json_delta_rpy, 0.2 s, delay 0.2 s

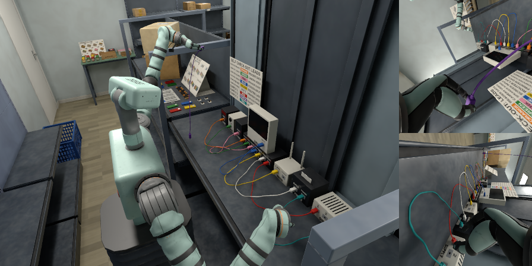R 456 -330 120, 68 -15 -72, 21 98 0, 14, tips 12 20 105, 13 58 105, 5 36 62. L 463 499 567, 92 2 -38, -2 100 0, 4, tips 13 -28 104, 14 -51 105, 6 -38 53. Base. Camera -13 -774 882, 27 80 -53, 93 -36 -7

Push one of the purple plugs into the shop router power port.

{"left": {"position": {"x": -0.4, "y": 0.3, "z": 0.0}, "grip": 0.00, "thumb": {"thumb_x": 0.0, "thumb_y": 2.0, "thumb_z": 0.0}, "index": {"index_x": -0.3, "index_y": -1.0, "index_z": 0.0}}}
